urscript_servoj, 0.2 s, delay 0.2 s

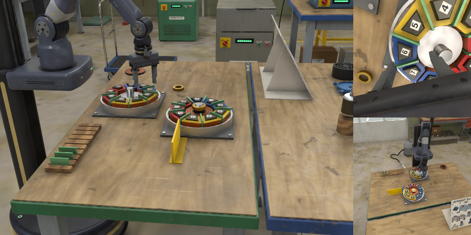R joints 12 41 98 0 40 39, 466 -85 88, 0 0 -100, -78 -63 0, 70. Torso joints 590. Base. Camera 813 -1547 641, -14 89 -43, 99 14 -3
servoj([0.2071, 0.7243, 1.7138, -0.0031, 0.7011, 0.6886])
rq_move(93)
set_torso([0.590])
set_base([0.000, 0.000, 0.0000])

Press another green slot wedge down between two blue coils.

servoj([0.4818, 0.7095, 1.7090, -0.0046, 0.7172, 0.5689])
set_base([0.000, 0.000, 0.0002])
